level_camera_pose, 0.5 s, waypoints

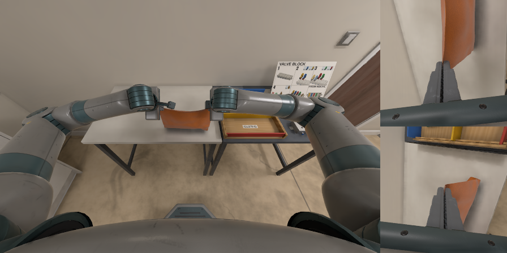R 106 460 475, 0 76 64, 0 64 -76, 2. L -150 457 475, 0 77 64, 0 64 -77, 2. Base. Head 0 52. Camera 687, 0 79 61, 100 0 0
R526615369500576564500564424002 L463614369500577564500564423002 B500500500 E500500

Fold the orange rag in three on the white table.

R525622357500577564500564423000 L462621357500576565500565424000
